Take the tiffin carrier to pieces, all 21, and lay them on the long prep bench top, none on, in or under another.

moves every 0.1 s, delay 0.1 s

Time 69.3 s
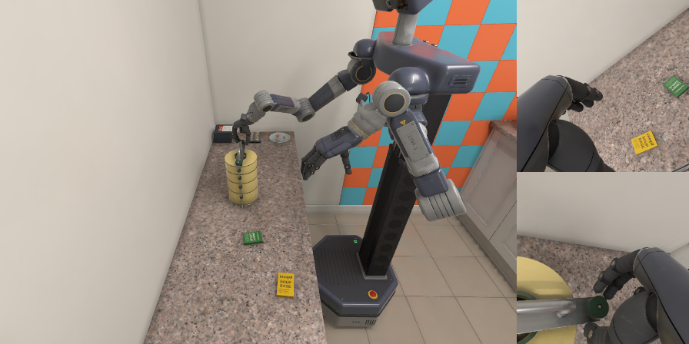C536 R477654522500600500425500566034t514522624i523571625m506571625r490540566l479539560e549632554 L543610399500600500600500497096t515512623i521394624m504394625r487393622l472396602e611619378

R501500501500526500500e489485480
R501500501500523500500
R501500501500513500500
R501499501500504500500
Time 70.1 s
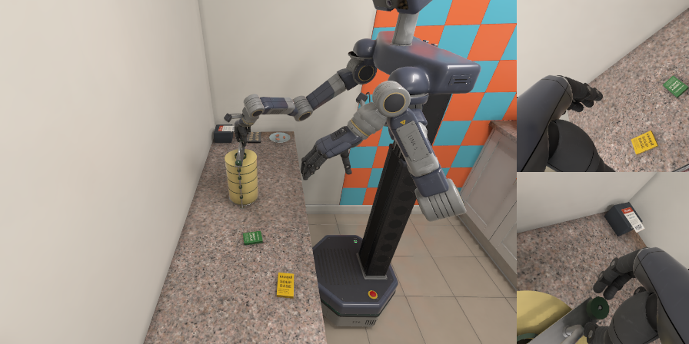C536 R477654522500600500456500590030t515524624i523569625m506569625r490540566l479539560e545627547 L543610399500600500600500497096t515512623i521394624m504394625r487393622l472396602e611619378

Rt500504500i500496500m500495500
Rt500504500i500496500m500495500
Rt500499500i500496500m500495500
Ri500496500m500495500
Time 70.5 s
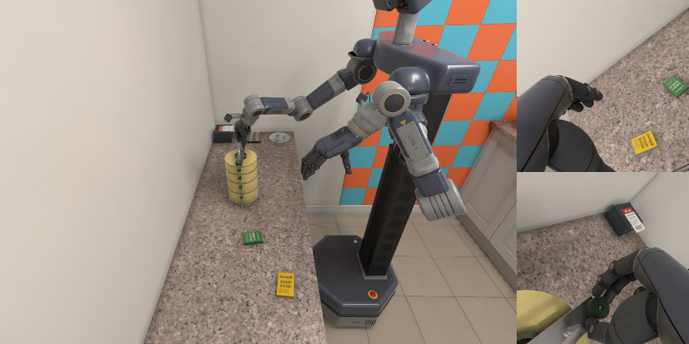C536 R477654522500600500455500590021t515527625i523564625m506563626r490540566l479539560e545627547 L543610399500600500600500497096t515512623i521394624m504394625r487393622l472396602e611619378

Ri500496501m500500499
R501500501500498500500i500496500m500501499
R502499500500491500500t500505499i500499499m500497499
R502499500500484500500t501511498i499497498m500493499r500500498l500500498
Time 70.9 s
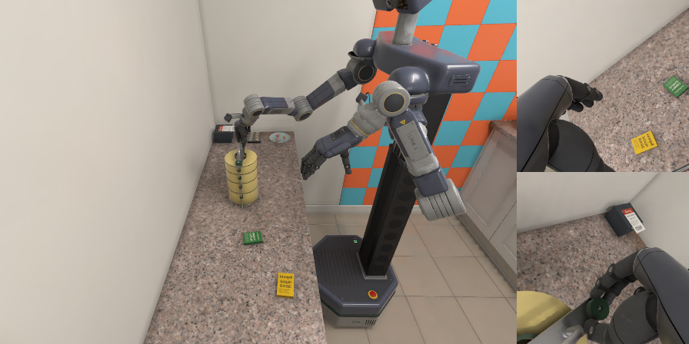C536 R476654522500600500455500589022t515525624i524561626m506562625r490540566l479539560e545627547 L543610399500600500600500497096t515512623i521394624m504394625r487393622l472396602e611619378

R501499501500481500500r500500497l501500497
R501499501500481500500t500508498
R501499500499481500500t499509498i499494499m499495498r500500497l501501497
R501499500499481500500t499511497i499494498m499494497r500500497
